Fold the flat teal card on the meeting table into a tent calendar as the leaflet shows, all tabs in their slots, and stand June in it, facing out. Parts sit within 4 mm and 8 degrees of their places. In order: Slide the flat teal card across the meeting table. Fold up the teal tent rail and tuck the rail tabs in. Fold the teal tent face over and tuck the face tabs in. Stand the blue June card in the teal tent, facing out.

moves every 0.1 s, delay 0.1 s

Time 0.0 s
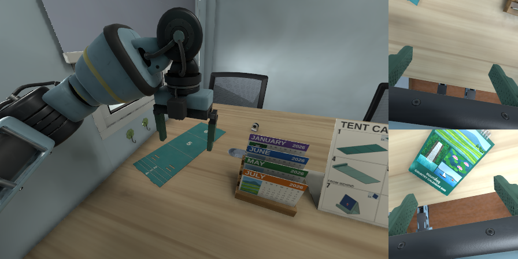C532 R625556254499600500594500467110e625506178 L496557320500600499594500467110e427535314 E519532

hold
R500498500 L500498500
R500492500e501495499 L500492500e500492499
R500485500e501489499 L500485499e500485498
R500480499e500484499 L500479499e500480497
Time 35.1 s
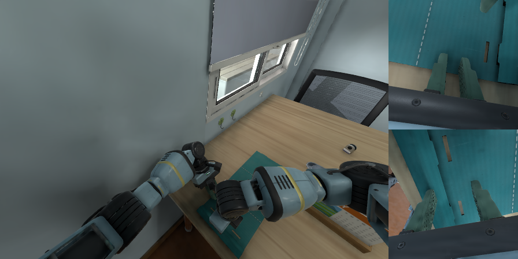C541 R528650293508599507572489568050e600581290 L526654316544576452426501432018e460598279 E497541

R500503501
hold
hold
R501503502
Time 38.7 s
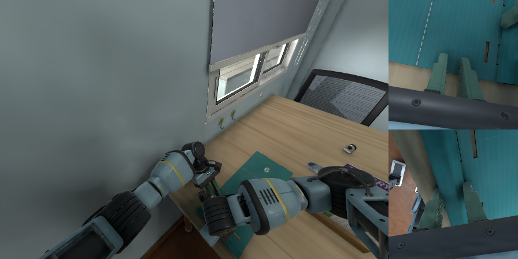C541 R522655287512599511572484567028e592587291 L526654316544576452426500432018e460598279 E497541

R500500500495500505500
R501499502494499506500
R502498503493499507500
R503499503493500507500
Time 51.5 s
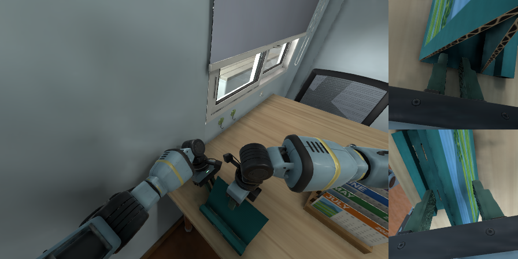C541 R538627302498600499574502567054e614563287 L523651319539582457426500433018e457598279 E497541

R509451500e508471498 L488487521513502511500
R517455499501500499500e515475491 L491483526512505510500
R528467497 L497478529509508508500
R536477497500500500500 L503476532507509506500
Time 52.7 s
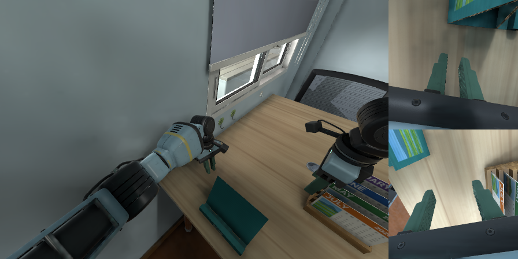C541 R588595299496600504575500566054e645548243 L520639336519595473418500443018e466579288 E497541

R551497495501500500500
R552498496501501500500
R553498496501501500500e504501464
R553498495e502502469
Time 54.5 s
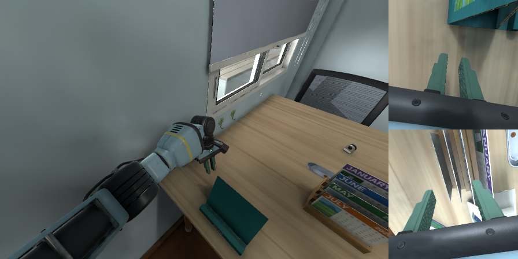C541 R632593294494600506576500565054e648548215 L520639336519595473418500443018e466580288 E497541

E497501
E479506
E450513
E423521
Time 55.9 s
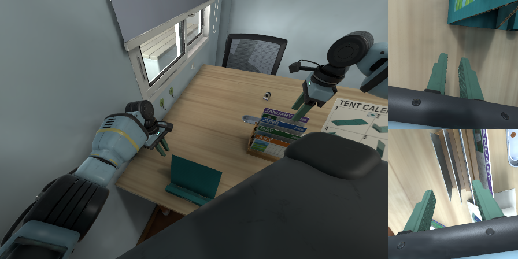C548 R591590346492600503541500591054e639546281 L472636335528595484450500413018e444577268 E471548

R497505513
R496508517500499500500 L500500500
R495510517
R497514512
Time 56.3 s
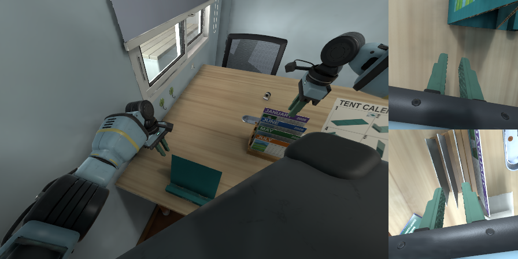C548 R590593351492600503540500592016e637545286 L472636335528595484450500413018e444577268 E471548

R500519506
R501523502
R501525501
R500524501
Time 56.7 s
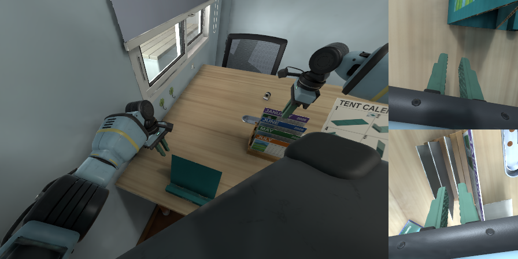C548 R589602354492600503540500592016e636545288 L472636335528595484450500413018e444577268 E471548

R500523500
R500518500
R500513500
R500508500
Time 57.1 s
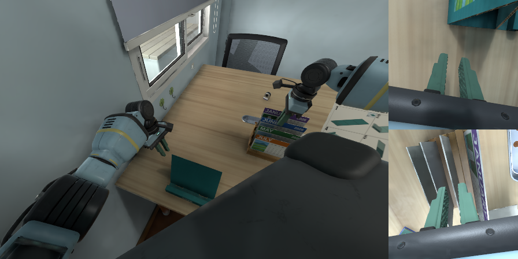C548 R589611354492600503540500592016e636546288 L472636335528595484450500413018e444577268 E471548

R500505500
hold
hold
hold
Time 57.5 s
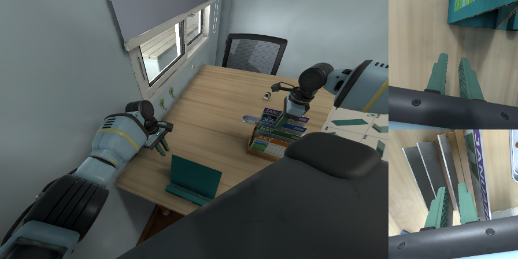C548 R589613354492600503540500592016e636546288 L472636335528595484450500413018e444577268 E471548

R500500500500500500484
hold
hold
hold
hold
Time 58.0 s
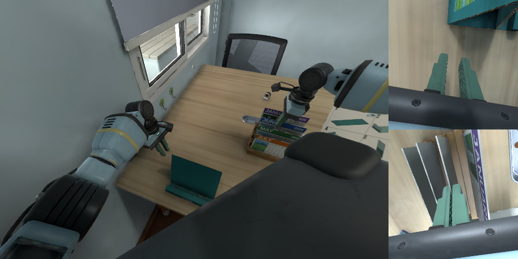C548 R589612354492600504540500592001e636546288 L472636335528595484450500413018e444577268 E471548

hold
R500494499
R500486499
R499469499
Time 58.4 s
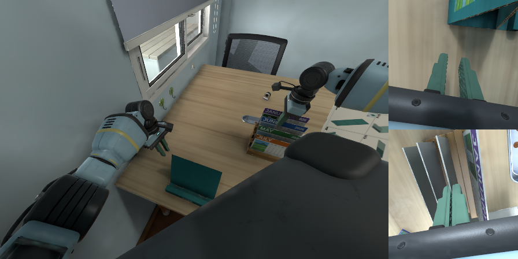C548 R590610354492600504540499592001e636545288 L472636335528595484450500413018e444577268 E471548

R499453499
R499446499
R497447498
R487452493
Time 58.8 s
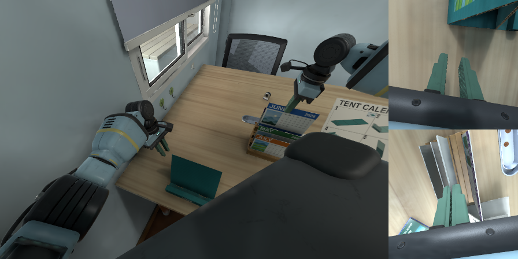C548 R589588354492600504540500592001e636544288 L472636335528595484450500413018e444577268 E471548

R476461487499499500500
R464476481498499501500
R455490477
R452498475498500501500
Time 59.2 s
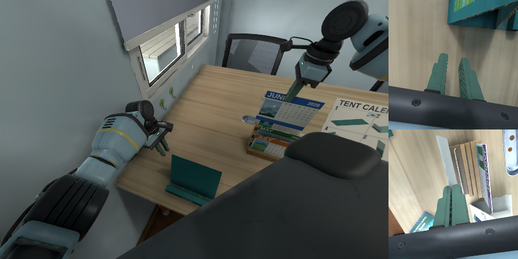C548 R574576346491600502539501592001e633543294 L472636335528595484450500413018e444577268 E471548

R453501474497499501500
R452501474
R452501474498499501500e482496526
R452501474497499501500e477494527
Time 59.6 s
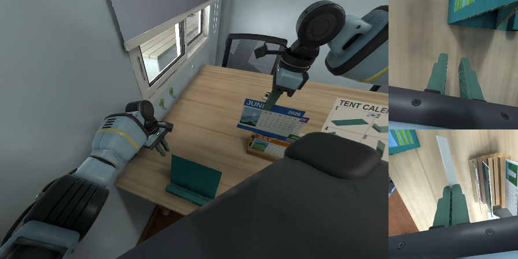C548 R553576334491600499538505592001e626543304 L472636335528595484450500413018e444577268 E471548

R452500475498500502500e475494527
R452501475498500502500
R452501474498499501500
R451501474498499501500
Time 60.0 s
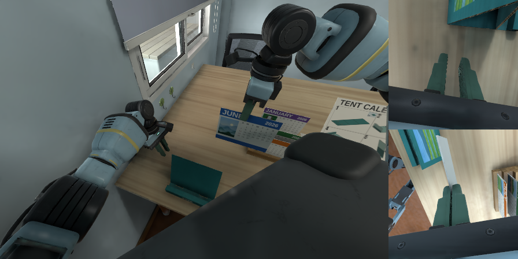C548 R532576323489599496537507592001e612540317 L472636335528595484450500413018e443577268 E471548

R452501474497499501500
R452500474497499502500e455493524
R453501475e453493521
R453504475498499501500e450494518
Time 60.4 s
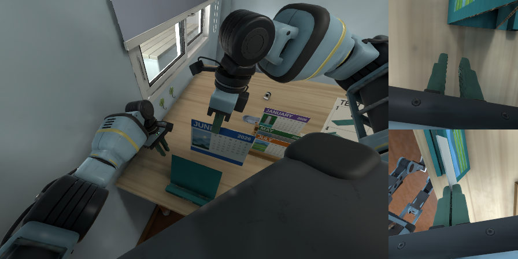C548 R510576311488599493536511593001e592537328 L472636335528595484450500413018e444577268 E471548

R455510476497499501500
R464525482498500502500
R474540489498500502500
R487548496
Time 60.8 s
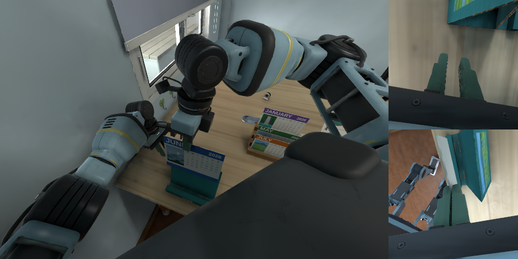C548 R494587303487599490536514592001e574542333 L472636335528594484450500413018e444577268 E471548

R497552502498500501500
R502554505e510527499
R503550505499500501500e508523498
R502530503
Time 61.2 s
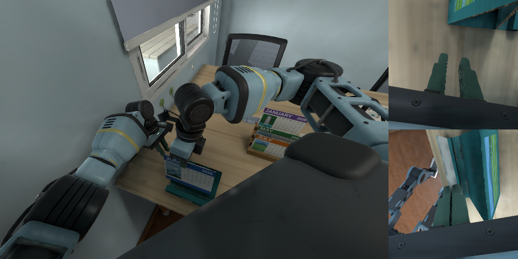C548 R494610304486598487535517592001e576553332 L472636334528595484450500413018e443577267 E471548

hold
R500500500
hold
R501502500
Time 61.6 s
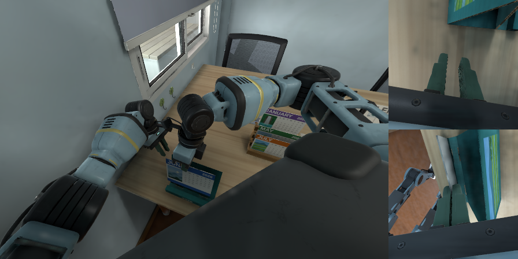C548 R494612305486598487535517592001e576554332 L472636335528595484450500413018e443577268 E471548

R503512500
R505521500500501500500
R504523500
R502521500
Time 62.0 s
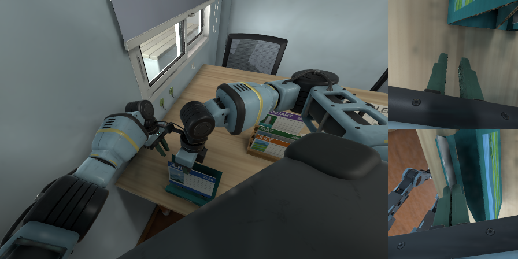C548 R495620304486598487536517592001e578558331 L472636335528595484450500413018e443577268 E471548

R500516500
R500512500501500500500
R500507500
R500504500
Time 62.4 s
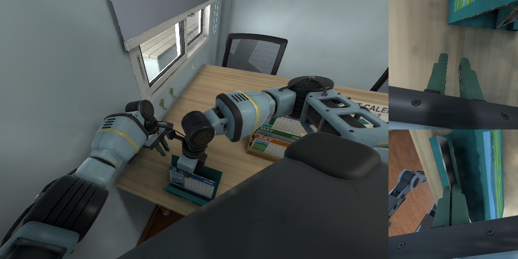C548 R496625304486598488536516592001e577561331 L472636335528595484450500413018e444577268 E471548

R500502500
hold
hold
R500501499500500500514
R500501499500500500508
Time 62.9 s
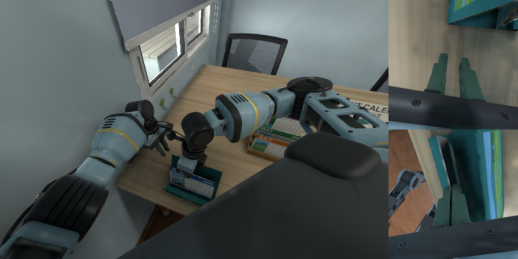C548 R495626305486598488536516592001e577562331 L472636335528595484450500413018e444577268 E471548

hold
hold
hold
hold
R500494501
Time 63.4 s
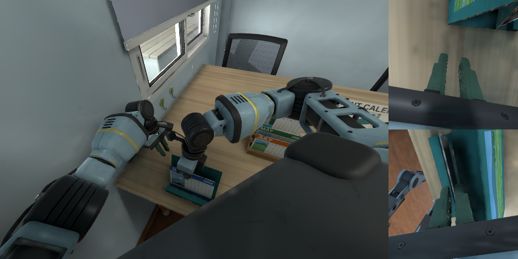C548 R495626304486598488536516592007e577562331 L472636335528595484450500413018e444577268 E471548

R501484503
R502471504e504482502
R502459503e502477502
R501463502e502481502
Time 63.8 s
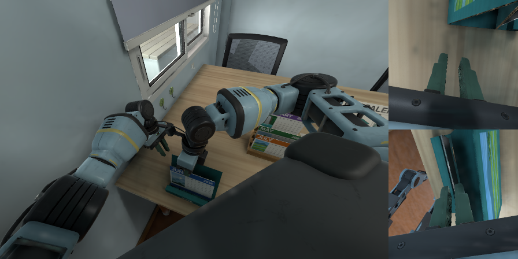C548 R496617306486598488536516592007e578555332 L472636335528595484450500413018e444577268 E471548

R500483500e501491501
R500497500
hold
hold
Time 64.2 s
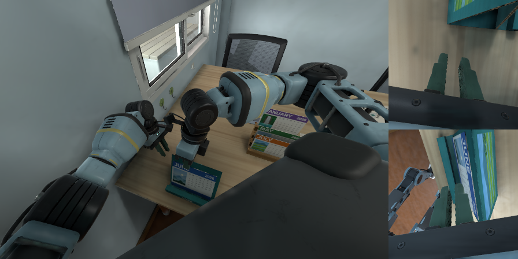C548 R496609306486598488536516592007e578553332 L472636335528595484450500413018e444577268 E471548

hold
R510486494 L501505490495495498512
R520473489 L502511481490489496500
R523468486 L502513477489487496500
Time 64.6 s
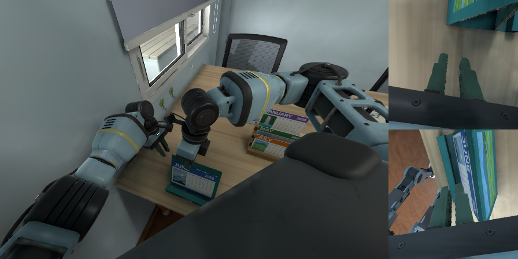C548 R499605304486598488536516592007e583550331 L472638332531593481455496411028e442581266 E471548

R523468486 L502513477489487496500
R523468486 L502513477488487495500
R521471487 L502512478488488495500
R513483492 L502512478489488495500
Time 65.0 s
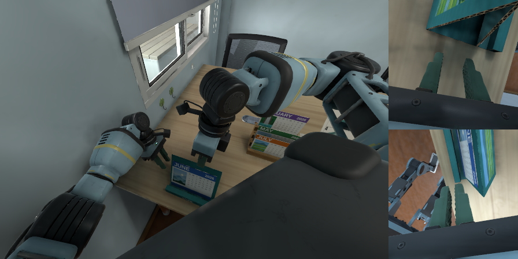C548 R509591298486598488536516592007e591544329 L473643322542586472473482405030e439590260 E471548

L503512479490488496500
R500500500 L503509487493492497500
L503505496
hold
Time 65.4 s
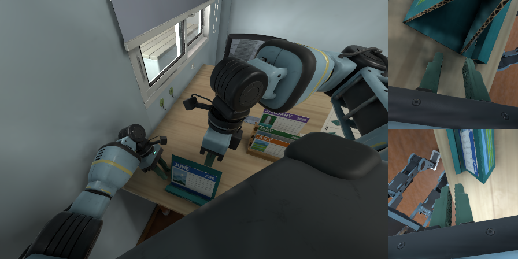C548 R511588297486598488536516592007e592543328 L474648315551580468486472405030e437596256 E471548

hold
L500500500
hold
L501500500
L504500499
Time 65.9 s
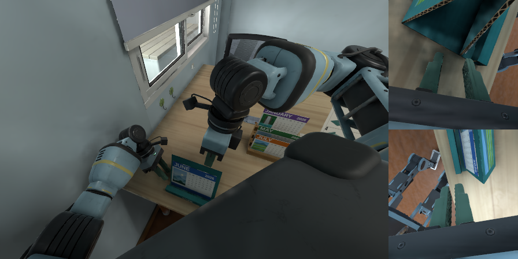C548 R511588297486598488536516592007e592543328 L474648315550580468485472405030e437596256 E471548

L507500499
L507500498
L507500498
L505500498
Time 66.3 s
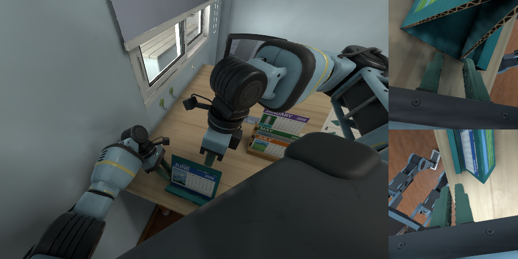C548 R511588297486598488536516592007e592543328 L477648314550580468485472405030e439597255 E471548

L503500499
L502500499
L502500499
L502500499
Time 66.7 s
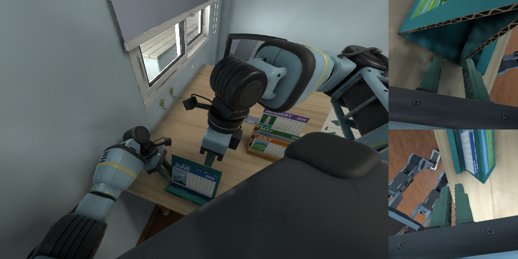C548 R511588297486598488536516592007e592543328 L479648314550580468485472405030e439598255 E471548

hold
L501500500
hold
hold
hold
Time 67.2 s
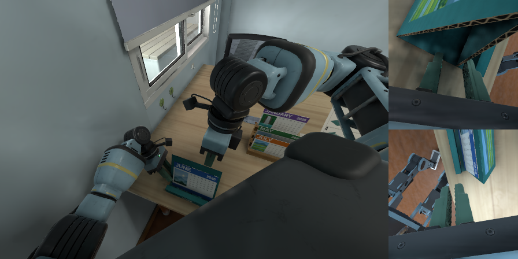C548 R511588297486598488536516592007e592543328 L479648313550580468485472405030e439598255 E471548

R515513507499502502523 L497500501500500500488
R531526514498503503500 L493499504501501500500
R538530516497503504500 L489496510503503501500
R536530516497503504500 L486493516505506503500
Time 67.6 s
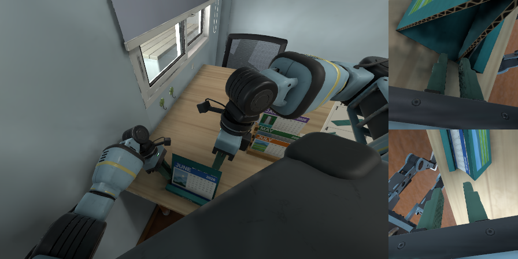C548 R522597302482597486539521590030e608548319 L476647316549581469483474405018e438596257 E471548

R534531515497504504500 L489491518508509504500
R531533512498504505500 L494490518509510504500
R521537504500504508500 L497489518509511504500
R509542494501505511500 L498488519510511504500
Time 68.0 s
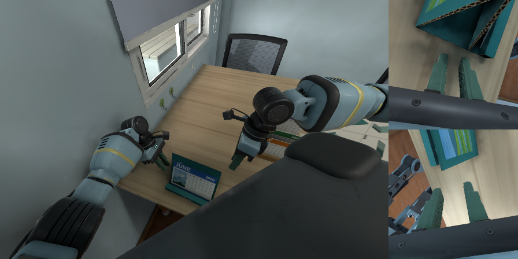C548 R534613306472595484542527587030e626550304 L473643324540587473470484406018e440587263 E471548

R498544487502505513500 L497489519510511504500
R491543482503505514500 L497489518510511504500
R489543480503505515500 L498488519510511504500
R488543481503505515500 L499489518509510503500
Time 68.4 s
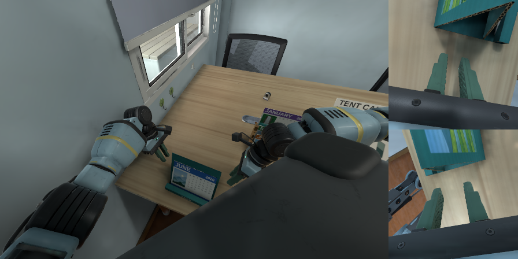C548 R532632299452587490542533585030e629553299 L472638332531593481455496411018e443580267 E471548

R486543485503504513500 L499493511506506502500
R484541490503502511500e485525514 L499498503
R488525495502501507500
R495507498
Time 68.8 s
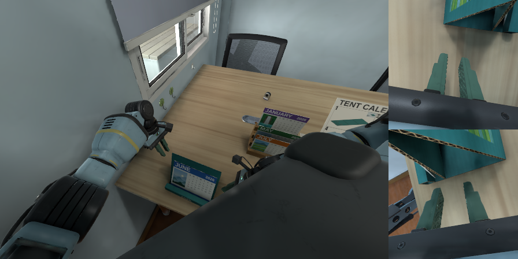C548 R527648294439579495540536585030e625561303 L472636334528594484450500413018e444578267 E471548

R500500499500500500500
hold
hold
R494500499
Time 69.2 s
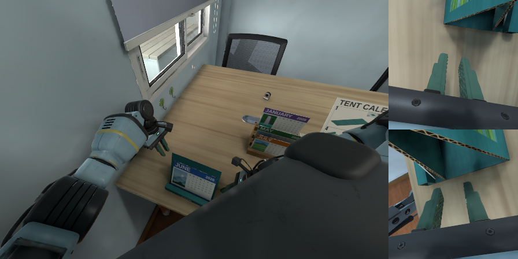C548 R527648294439579495539536585030e625562303 L472636334528595484450500413018e443578267 E471548

R490500497
R490500497
R493500500
R495500501
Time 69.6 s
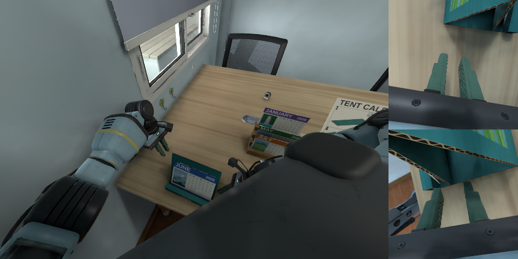C548 R523648293439579495539536585030e622564305 L472636334528595484450500413018e443578267 E471548

R497500501
hold
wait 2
R499500501
R497500501
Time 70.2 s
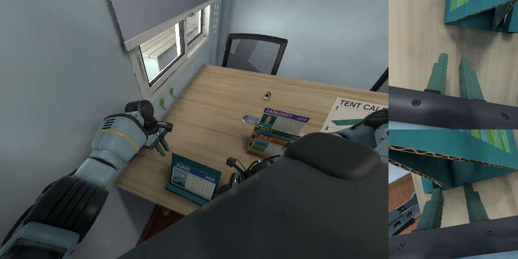C548 R522648294439579495540536585030e621565305 L472636334528595484450500413018e443578267 E471548

R497500501
R498500501
hold
R499500501
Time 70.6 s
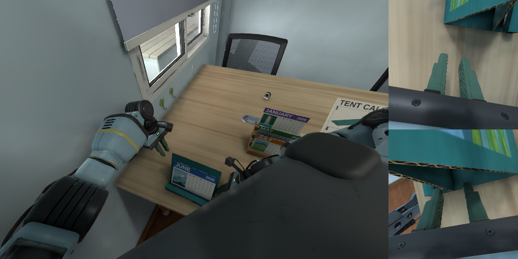C548 R521648294439579495540536585030e621565306 L472636334528595484450500413018e443578267 E471548

hold
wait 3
R499500500
hold
R499500500
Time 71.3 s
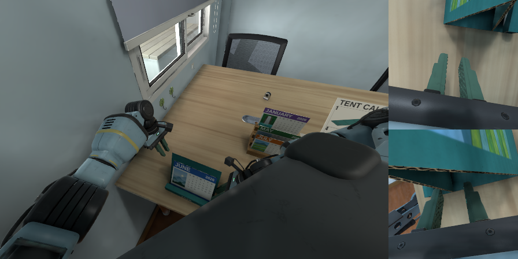C548 R521648294439579495539536585030e620566306 L472636334528595484450500413018e443578267 E471548

hold
hold
R503500499
R506500498
R510500496
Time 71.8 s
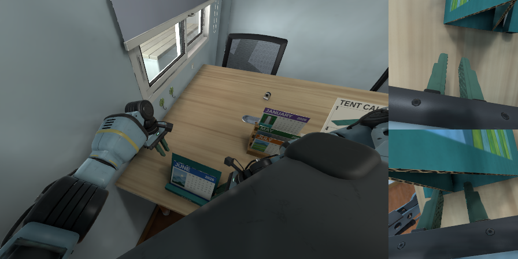C548 R521648294439579495540536585030e621565305 L472636334528594484450500413018e443578267 E471548

R512500494
R508500496
hold
hold
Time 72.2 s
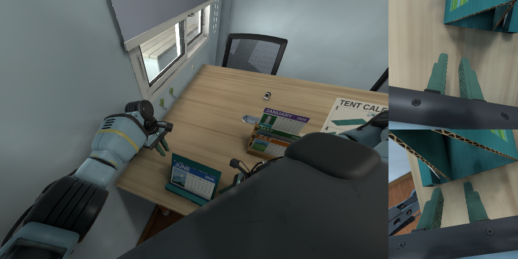C548 R525648292439579495540536585030e624563303 L472636335528595484450500413018e443578267 E471548

R503489503498498497470
R507476506495497493500
R507471506494496492500
R508468506493495491500
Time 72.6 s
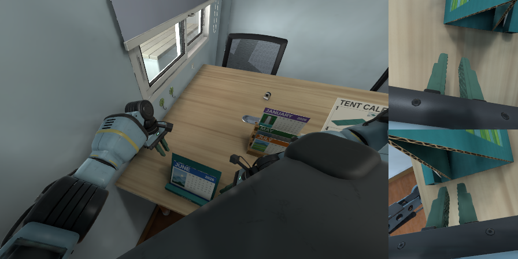C548 R527641294444582490540537584000e625557303 L472636334528595484450500413018e443578267 E471548

R509463508492494490500
R510459508491494489500
R511456508490494488500
R502458508494494487500
